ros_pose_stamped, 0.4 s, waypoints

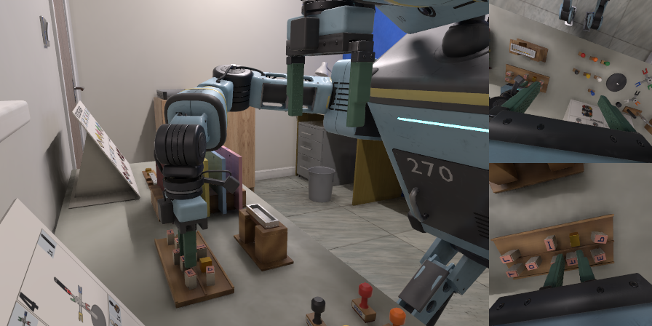R 570 -195 39, 0 0 -100, 6 100 0, 24. L 432 -6 312, 0 0 -100, 0 100 0, 110. Base. Camera 735 349 365, -45 -86 -26, -89 46 -1
right_pose: {position: {x: 0.5697, y: -0.1950, z: 0.0386}, orientation: {x: -0.028, y: -1.000, z: 0.000, w: 0.000}}
right_gripper: {position: 0.0241}
left_pose: {position: {x: 0.4322, y: -0.0064, z: 0.3125}, orientation: {x: 0.000, y: -1.000, z: 0.000, w: 0.000}}
left_gripper: {position: 0.1100}
base: {forward: 0.0000, left: 0.0000, turn_left: 0.000}

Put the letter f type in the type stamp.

right_pose: {position: {x: 0.5712, y: -0.1942, z: 0.0382}, orientation: {x: -0.028, y: -1.000, z: 0.000, w: 0.000}}
right_gripper: {position: 0.0001}
